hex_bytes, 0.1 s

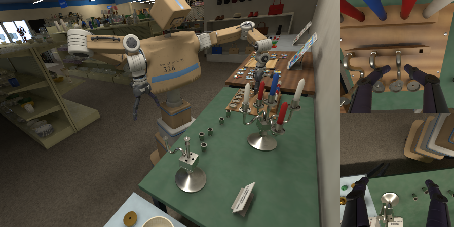R -164 402 699, 0 100 0, 70 0 72, 126, tips 0 -74 146, 0 74 147. L 544 553 1063, 0 100 0, -57 0 -82, 30, tips 0 24 146, 0 -23 147. Base. Camera 637, -6 53 85, 99 12 0

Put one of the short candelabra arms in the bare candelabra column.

80080080080080080000080080080080080080080E80180A800800800C37800800800800800800800800800
